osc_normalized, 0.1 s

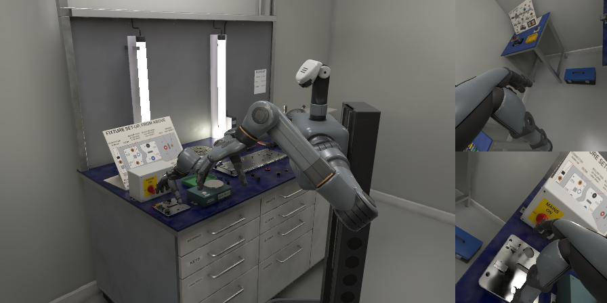R 639 -9 57, 2 3 -100, 70 -72 0, 96, tips 17 -27 115, 31 120 115, 6 121 116, -19 120 113. L 405 452 326, 0 0 -100, -100 0 0, 96, tips 17 13 122, 29 -106 123, 6 -107 125, -18 -107 121. Base. Camera 380 1399 733, 1 -95 -32, -100 -1 0

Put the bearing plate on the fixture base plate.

[0.000, 0.006, -0.099, 0.000, 0.000, 0.000, -1.00, 0.000, 0.000, 0.000, 0.000, 0.000, 0.000, 0.000, 0.000, 0.000, 0.000, 0.000, 0.000, 0.000, 0.000, 0.000, 0.000, 0.000, 0.000, -1.00, 0.000, 0.000, 0.000, 0.000, 0.000, 0.000, 0.000, 0.000, 0.000, 0.000, 0.000, 0.000, 0.000, 0.000, 0.000]
